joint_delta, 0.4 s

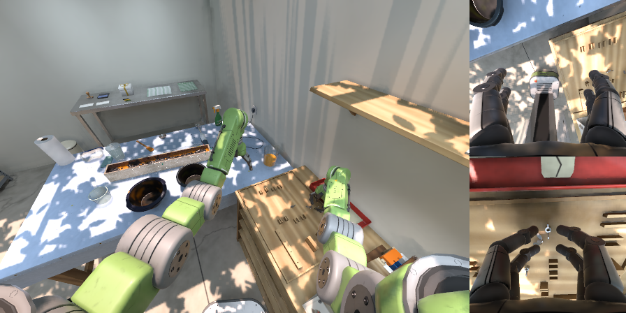R joints 33 30 21 37 146 106 -86, 540 -492 55, 0 0 -100, -94 -34 0, 28, tips 18 -22 146, 18 22 147, -18 22 147, -18 -22 147. L joints -23 66 -12 63 110 159 -137, 636 -38 293, 0 0 -100, 0 -100 0, 126, tips 18 74 147, 18 -74 147, -18 -74 147, -18 74 147. Torso joints 843. Base. Camera 118 -8 845, 73 -4 -69, -6 -100 0

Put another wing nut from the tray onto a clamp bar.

R501493518500492516491495t500504500i500495500m500495500r500505500 L500508504499463540463500 T489 B500500500
